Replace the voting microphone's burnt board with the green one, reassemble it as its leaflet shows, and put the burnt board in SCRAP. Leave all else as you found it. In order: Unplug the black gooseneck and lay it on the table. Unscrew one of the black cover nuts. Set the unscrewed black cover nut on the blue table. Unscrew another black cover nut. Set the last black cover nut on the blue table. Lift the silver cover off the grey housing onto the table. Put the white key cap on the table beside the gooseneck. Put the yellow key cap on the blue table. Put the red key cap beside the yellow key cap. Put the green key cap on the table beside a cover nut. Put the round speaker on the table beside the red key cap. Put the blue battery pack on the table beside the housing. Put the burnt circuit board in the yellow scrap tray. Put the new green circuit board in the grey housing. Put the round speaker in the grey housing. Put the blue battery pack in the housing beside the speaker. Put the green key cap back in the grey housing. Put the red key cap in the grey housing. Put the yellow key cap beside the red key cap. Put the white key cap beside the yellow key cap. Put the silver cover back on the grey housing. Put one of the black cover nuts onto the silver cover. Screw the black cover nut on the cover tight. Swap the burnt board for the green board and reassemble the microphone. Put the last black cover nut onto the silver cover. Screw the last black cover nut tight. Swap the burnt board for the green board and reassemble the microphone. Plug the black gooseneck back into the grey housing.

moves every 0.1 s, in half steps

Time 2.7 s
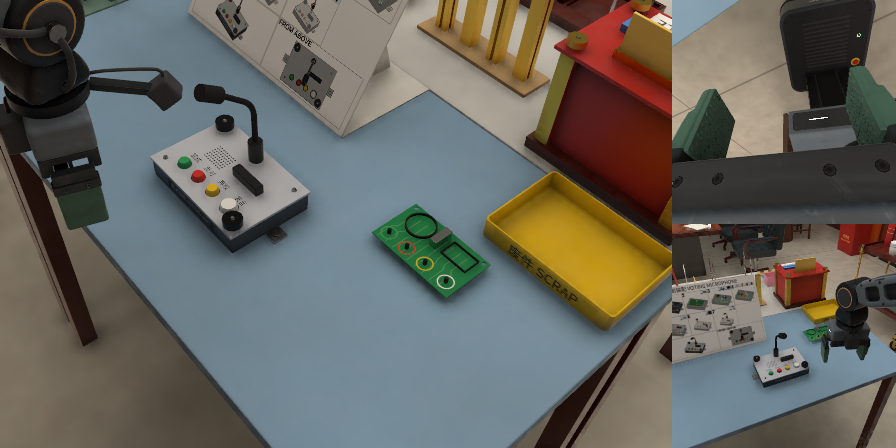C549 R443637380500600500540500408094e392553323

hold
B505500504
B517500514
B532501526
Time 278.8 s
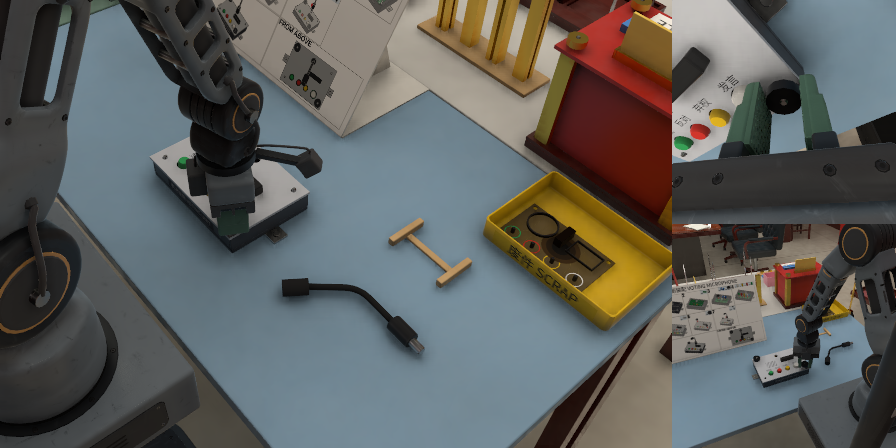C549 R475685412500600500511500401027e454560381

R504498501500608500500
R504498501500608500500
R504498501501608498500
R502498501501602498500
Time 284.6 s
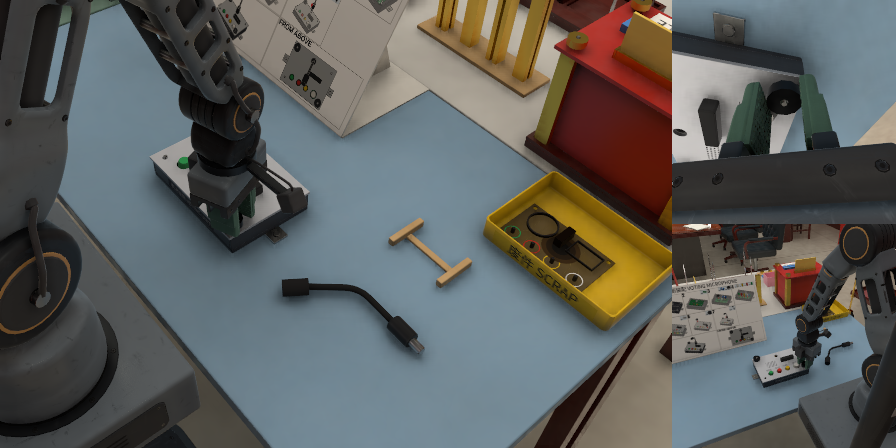C549 R476685412500600500456500410027e454559380

R499500502500544500500
R499500502500590500500
R499500502502606501500
R501500503502600501500
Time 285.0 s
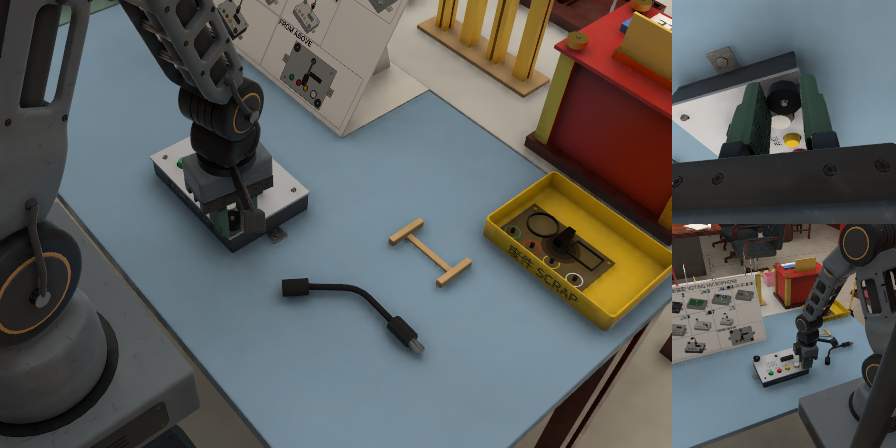C549 R476685412500600500416500446027e454559380

R501500503500562500500
hold
hold
hold
R500500504502500501515
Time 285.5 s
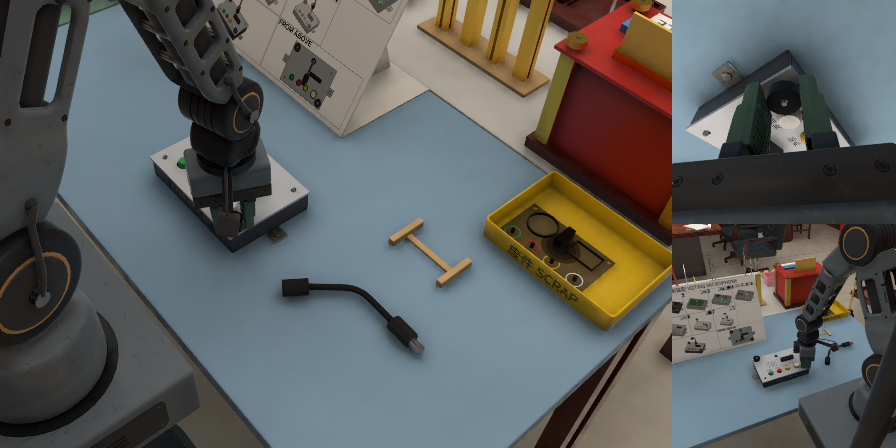C549 R476685412500600500404500471027e454559381

R500500504502500501509
hold
R501500503500498500500
hold
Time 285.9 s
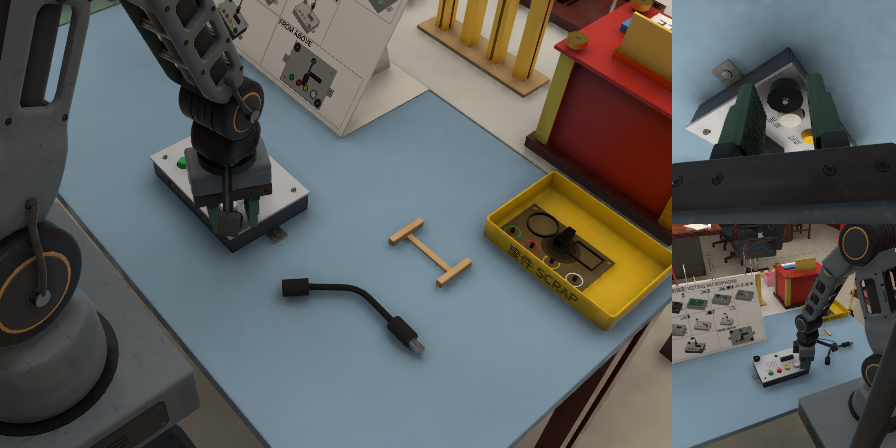C549 R476685412500600500404500471036e454559381

R500500500
R500500500500476500500
R500500500500432500500
R500500500500400500500
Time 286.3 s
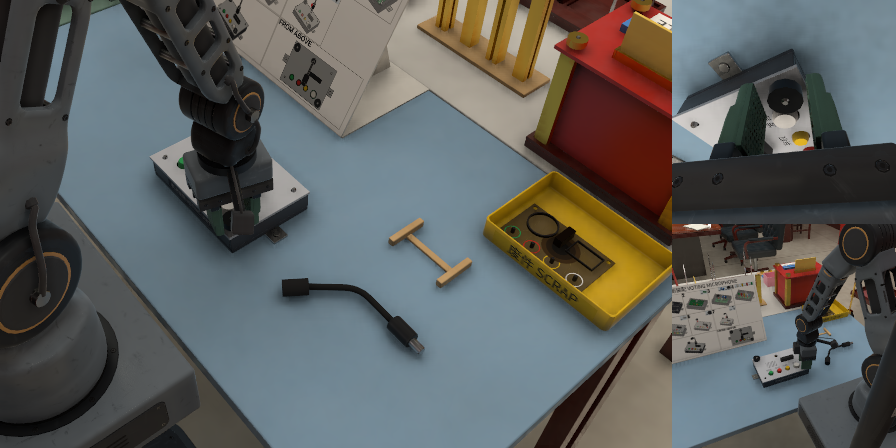C549 R476685412500600500410500457036e454559381

R500500500500392500500
R500500500500392500500
R500500500500392500500
R500500500500390500500
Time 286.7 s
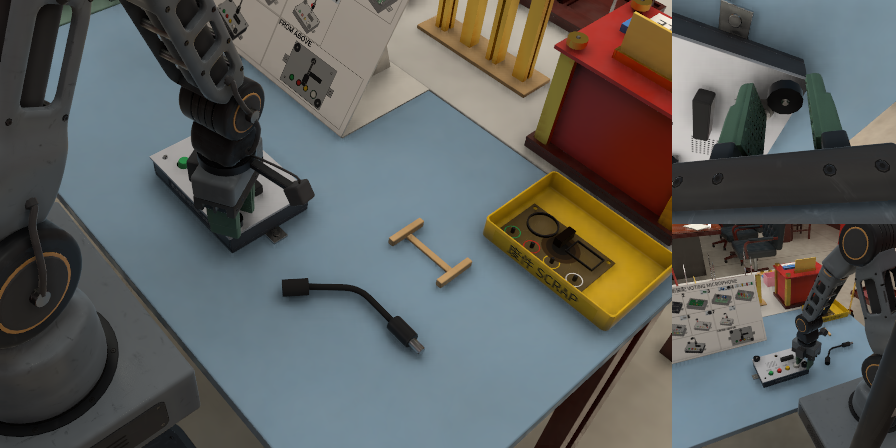C549 R476685412500600500480500402036e454559381

R500500500500390500500
R500500500500392500500
R500500500500392500500
R500500500500392500500
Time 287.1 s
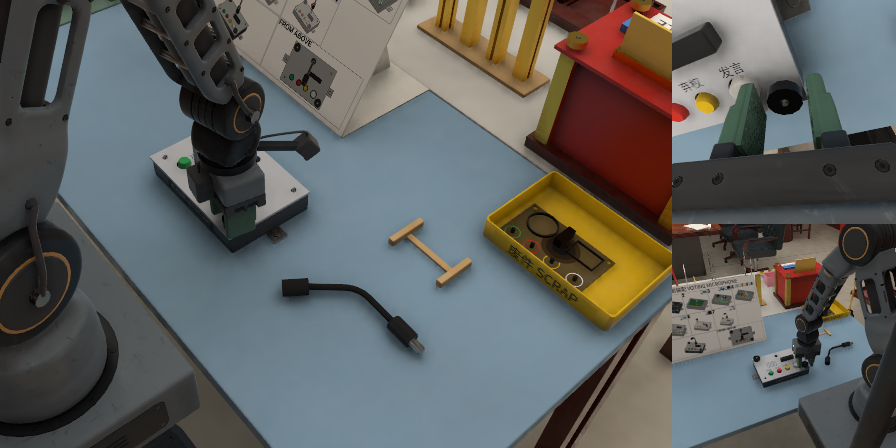C549 R476685412500600500550500413036e454560381

R500500500501392498500
R501500498501416498500
R500498500500460500500
hold
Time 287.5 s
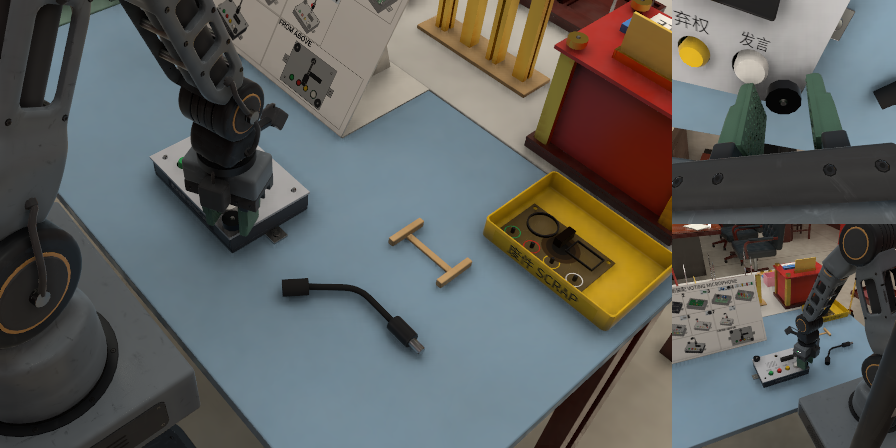C549 R476685412500600500594500465036e454559380

R500500500
R501500498498500499464
hold
R500500500500500500500
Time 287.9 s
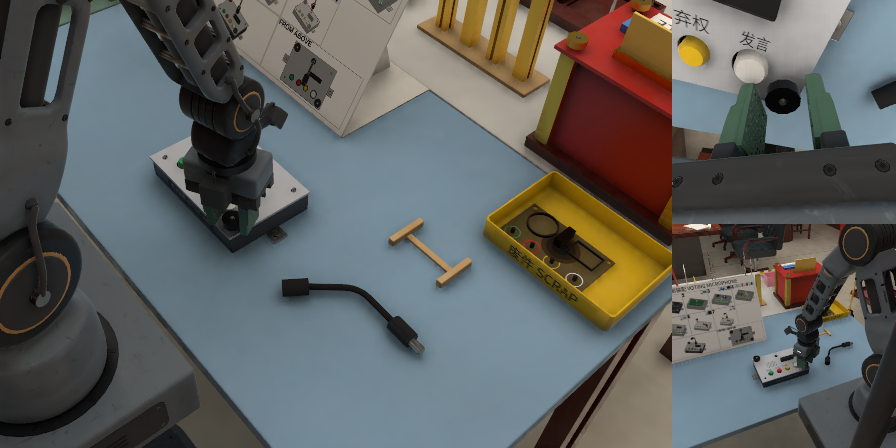C549 R476684412500600500594500466031e454559381

hold
hold
hold
R502500501500524500500
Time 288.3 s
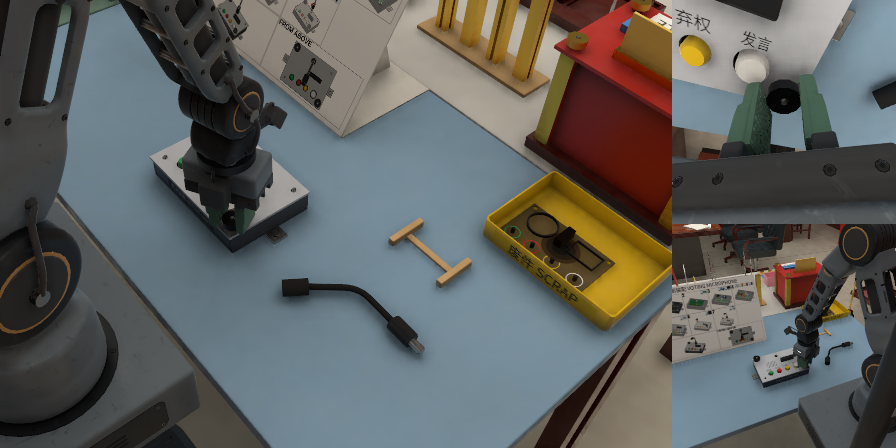C549 R476685412500600500593500464026e454559381

R502500501500568500500
R502500501500598500500
R502500501500608500500
R500500500500584500500
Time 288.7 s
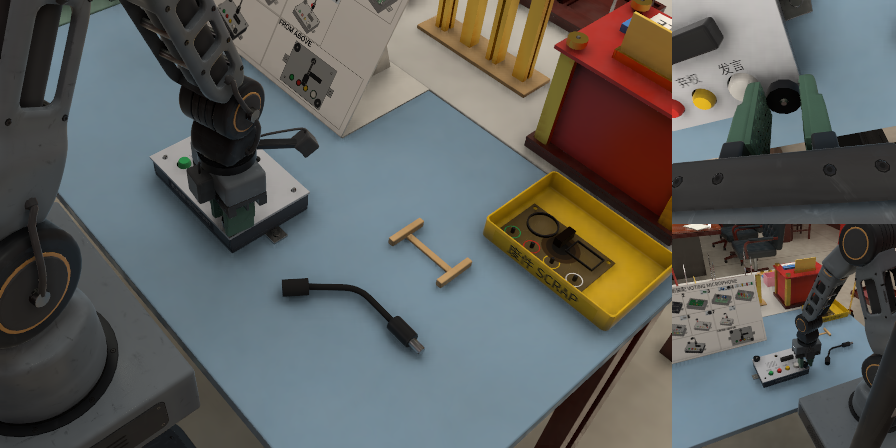C549 R476685412500600500554500416026e454559381

R500500500500540500500
hold
hold
R502500501500544500500
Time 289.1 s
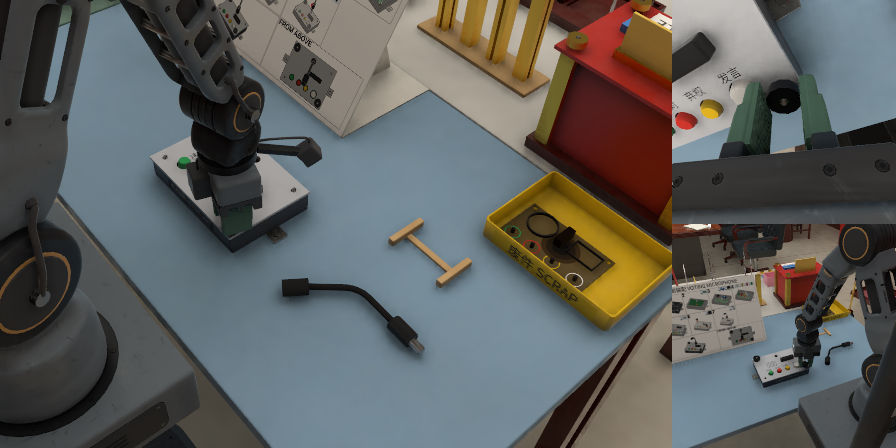C549 R476685412500600500535500406026e454559381

R502500501500590500500
R502500501500606500500
R502500501500600500500
R502500501500562500500
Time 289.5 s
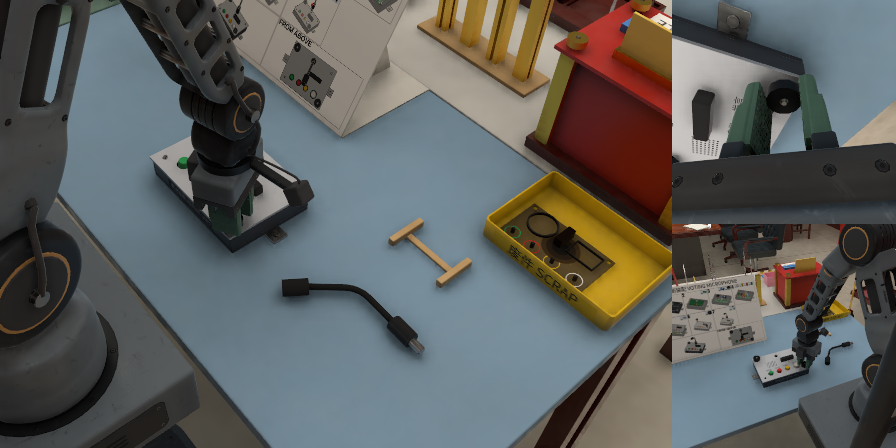C549 R476685412500600500463500407026e454559381

R501500503500522500500
hold
hold
R501500503500536500500
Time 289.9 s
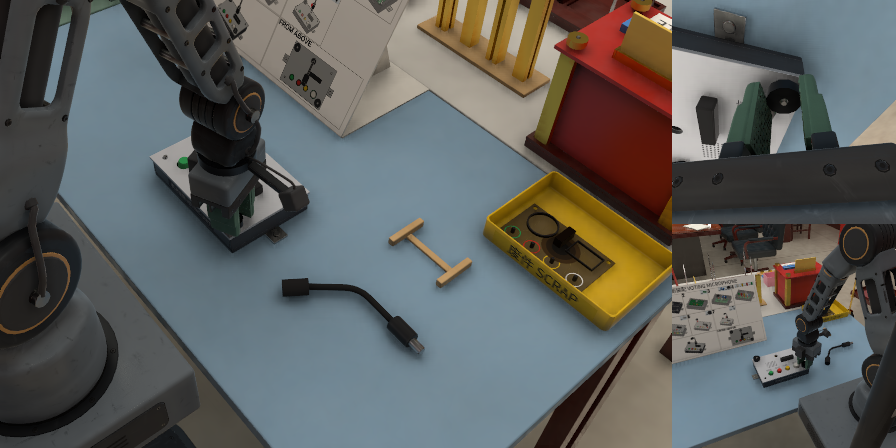C549 R476685412500600500456500410026e454559381

R501500503500564500500
R501500503500548500500
hold
hold
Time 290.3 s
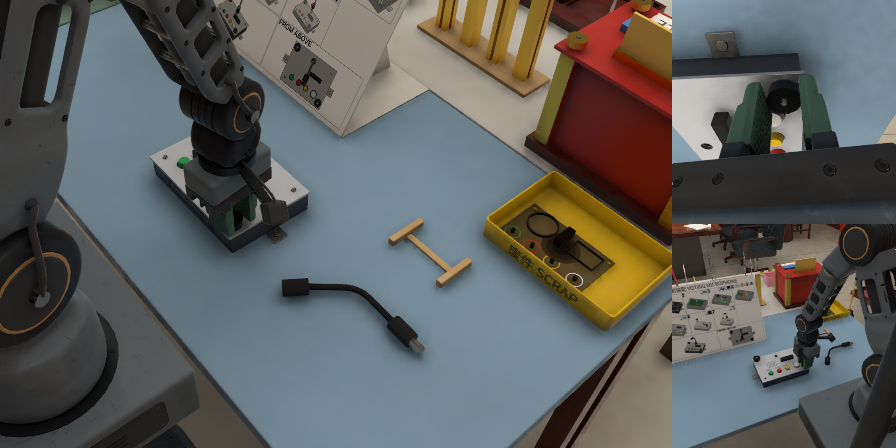C549 R476685412500600500433500426026e454559381

hold
R501500503500502500514
hold
hold
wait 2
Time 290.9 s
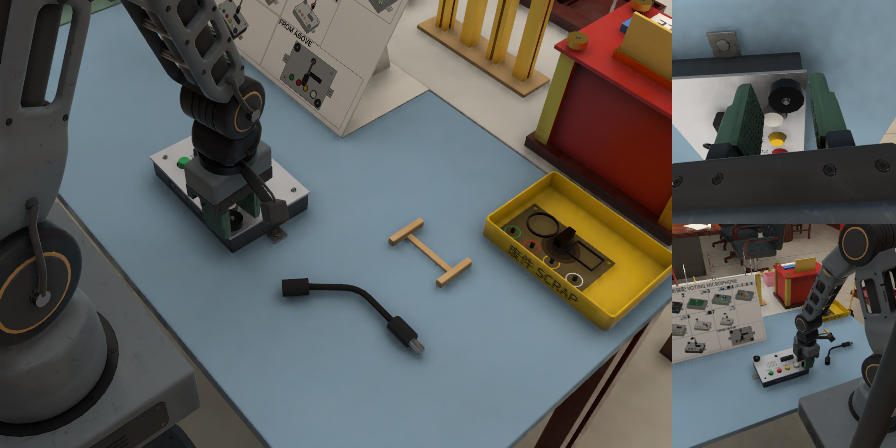C549 R476685412500600500433500426040e454560381

hold
R501490498
R503474497
R519464488501500498494
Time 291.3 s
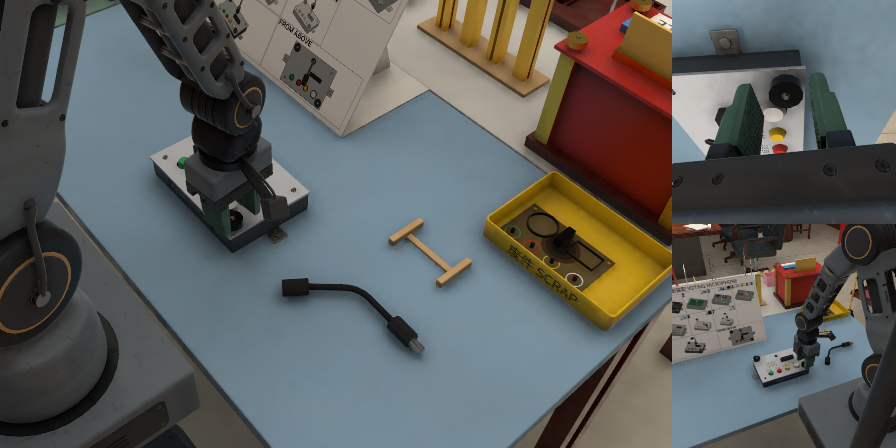C549 R476682412500600500432500426040e453558378

R549466472500504500500
R573474459500506500500
R584486453500506500504
R590494449499506497500
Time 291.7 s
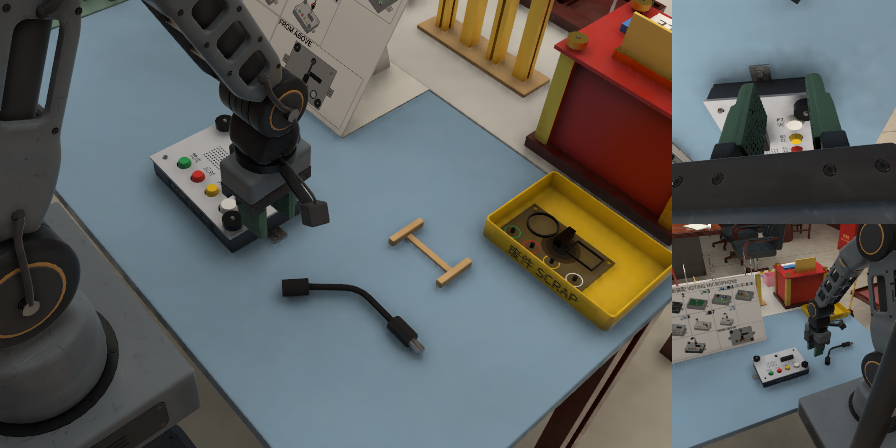C549 R490676404500600501430500429034e456556371

R593500446499508497500
R592504445498508499500
R591508447498506499500
R585516451501506498500
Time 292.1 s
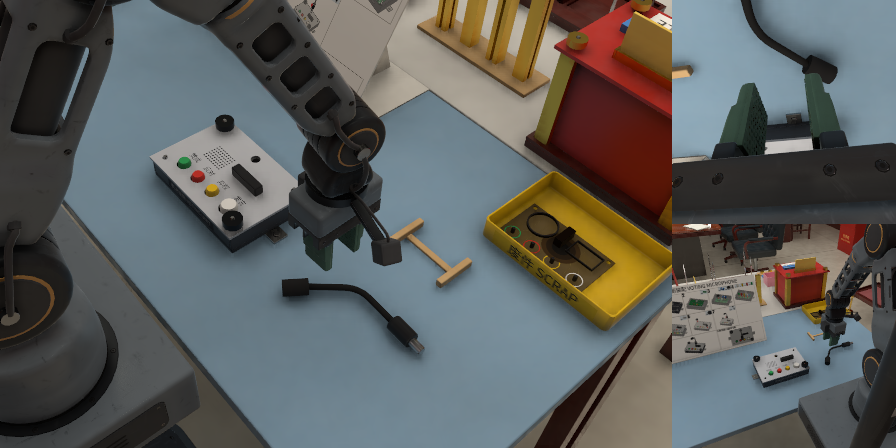C549 R510677392500600500426500433034e466559368

R577526456501506498500
R558534466499504497500
R530540484
R510532495
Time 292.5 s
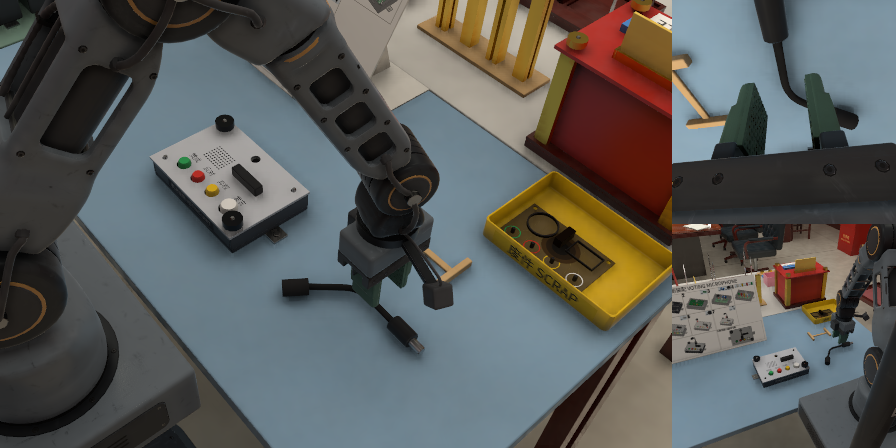C549 R522683385500600500424501435034e476565367

R502516501
R500504500
hold
hold
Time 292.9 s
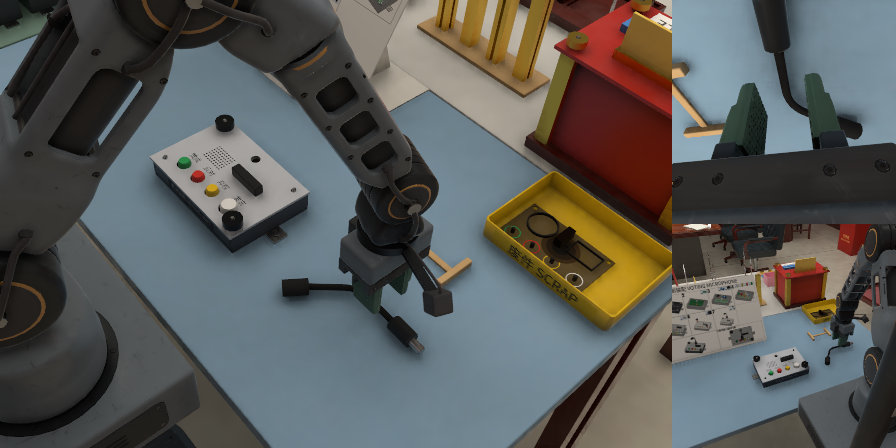C549 R522685385501600500424501435034e478566367

R500510500
R500524500
R500532500
R498532499
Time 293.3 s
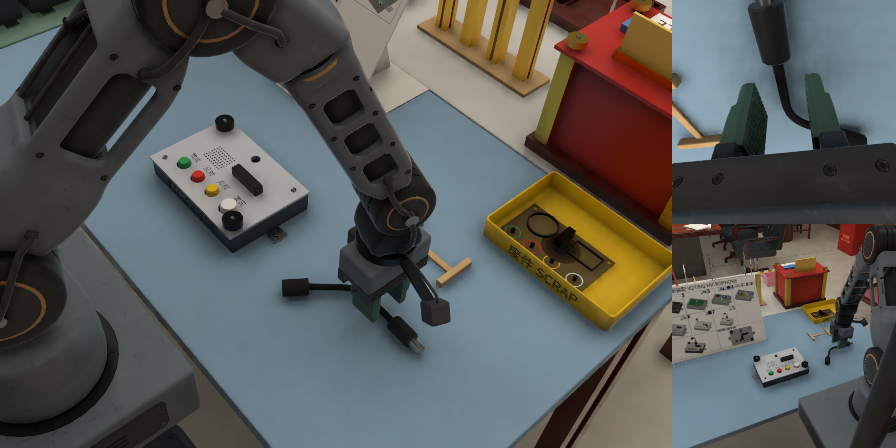C549 R522691385501600500424501435034e480568369

R500530500
R500526500500500500466
R500516500
hold
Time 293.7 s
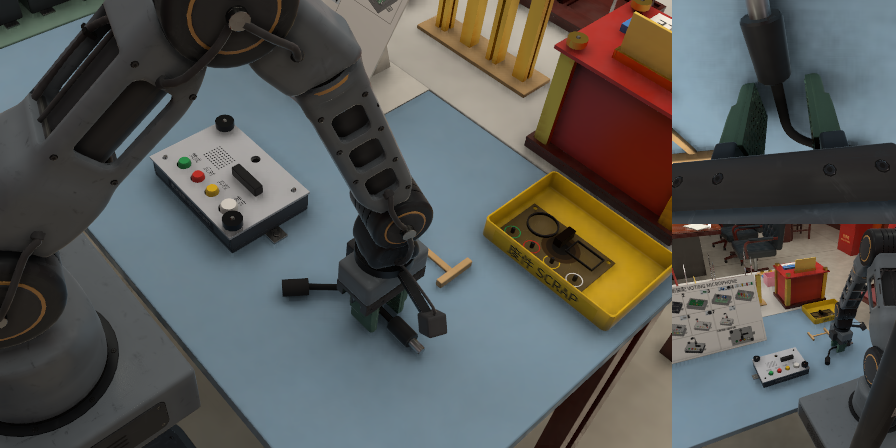C549 R522695385501600500424501435032e484572370

hold
hold
hold
hold
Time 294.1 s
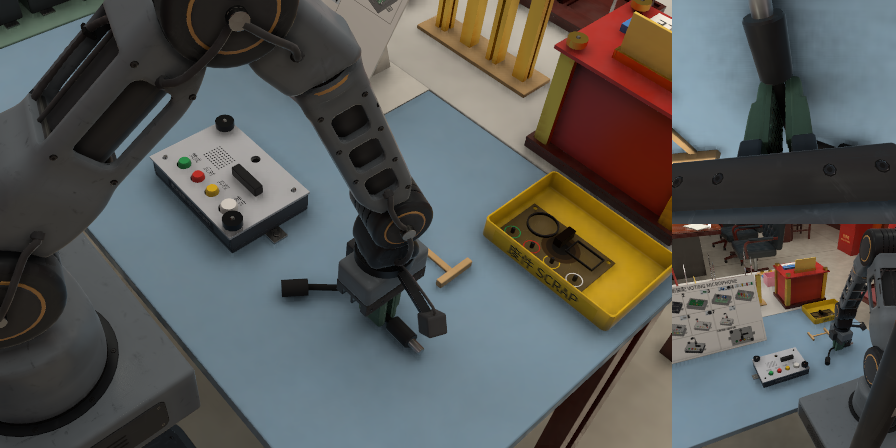C549 R522695385501600500424501435007e484572370

hold
R500496500
R500482500
R500462500
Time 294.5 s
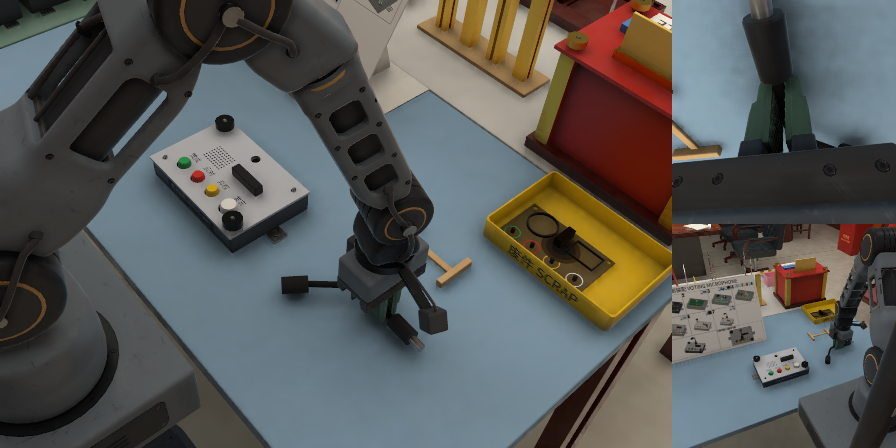C549 R522693385501600500424501435007e483571370

R500442500
R500428500
R500422500
R497422503501500503500
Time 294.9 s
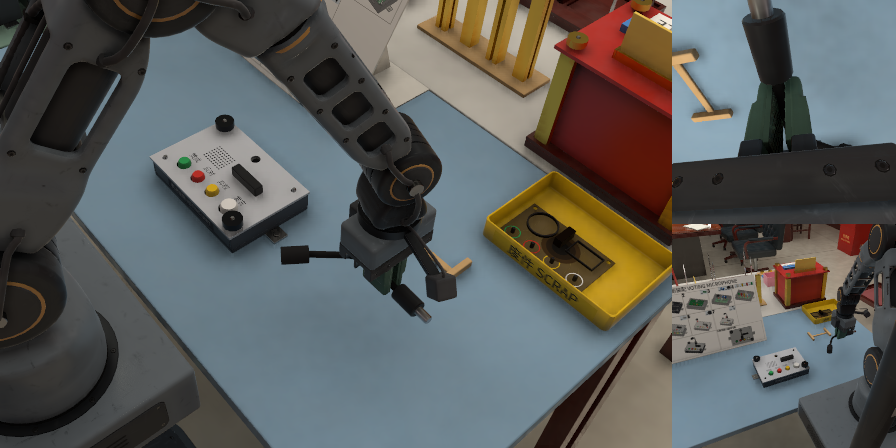C549 R522677385501600500424501435007e473563366

R487430517509500510500
R476442534517498517500
R463462552529498524500
R454478566537500531500
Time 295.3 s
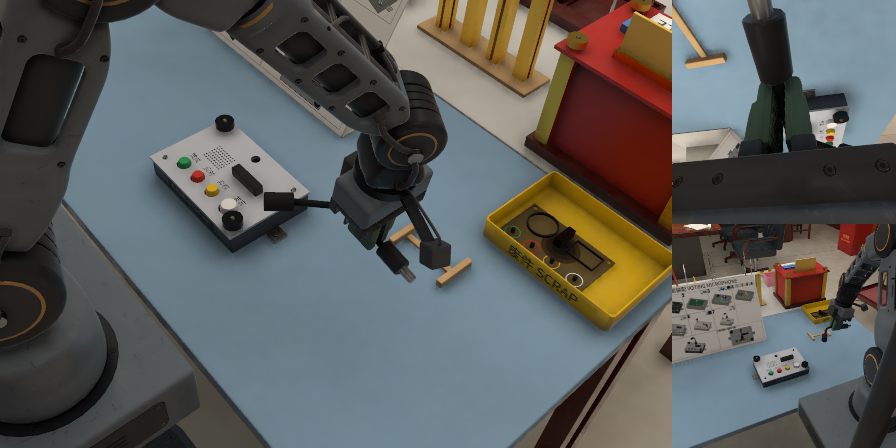C549 R516666394487598517424501435007e466558363

R451486573540500535500
R450490575542498535500
R449492573542498535500
R450492571543500533500
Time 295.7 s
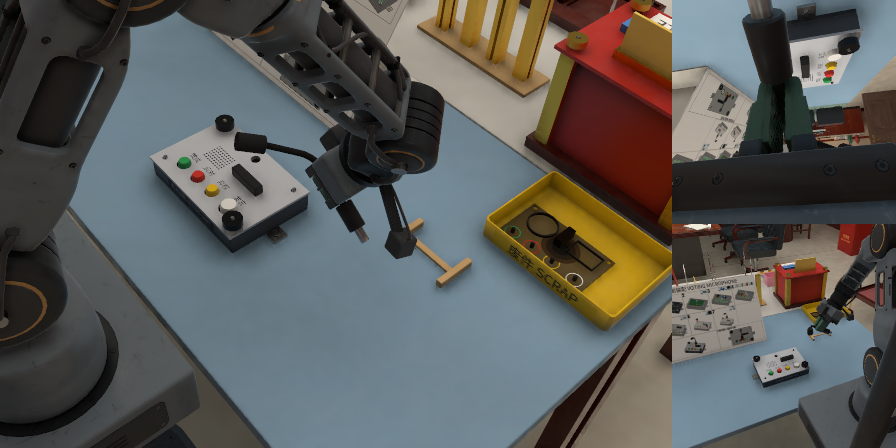C549 R505663410463582544425501434007e469560365

R450494571543500533500
R450494571542500535500
R450494571542500535500
R450496569540500535500
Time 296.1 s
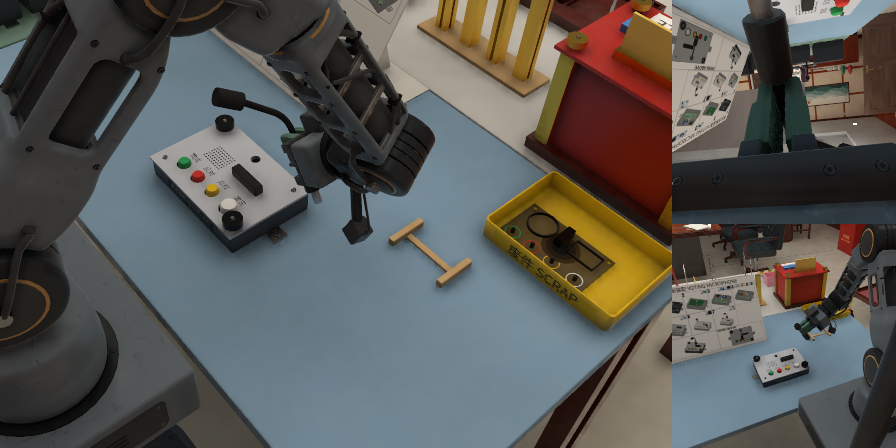C549 R495661424447556563424502435007e476566370

R451498567540500535500
R453498568542500535500
R454502564541500533500
R459508557535500531500
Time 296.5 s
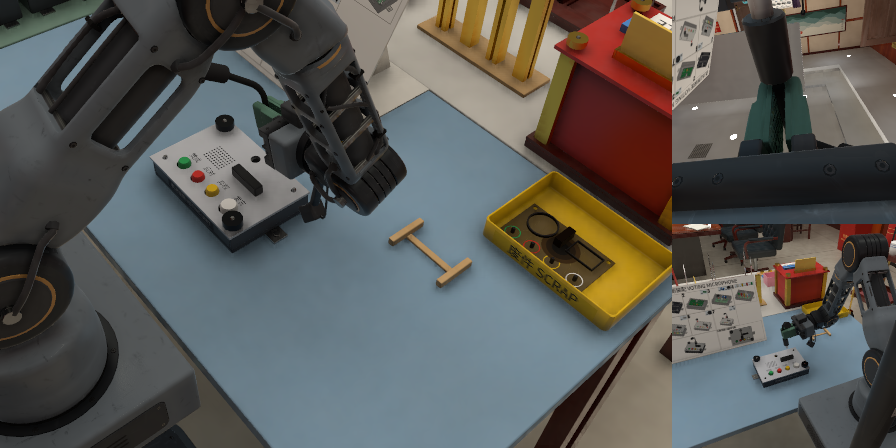C549 R483661440436516575424503435007e483576381

R469516542528500523500
R479522526518500515500
R489516513508500507500
hold
